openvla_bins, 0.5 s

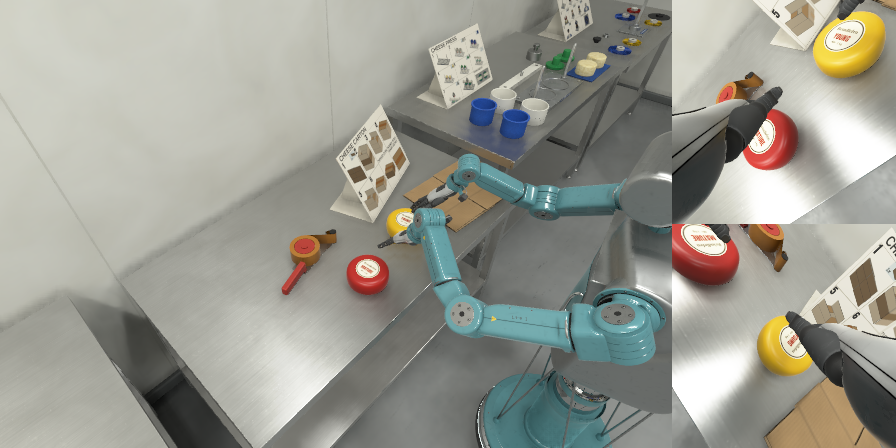R 363 -26 1479, 25 76 60, -85 -12 51, 28, tips 56 104 75, 26 140 101, 4 153 102. L 229 110 1345, 20 80 56, 70 28 -66, 29, tips 57 -104 74, 26 -140 101, 4 -154 102. Base. Camera 1946, -4 -71 -70

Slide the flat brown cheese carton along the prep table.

122 128 128 129 129 127 74 128 128 128 128 128 128 128 128 128 123 127 130 127 131 128 75 130 129 128 128 128 128 128 128 128 128 128 128
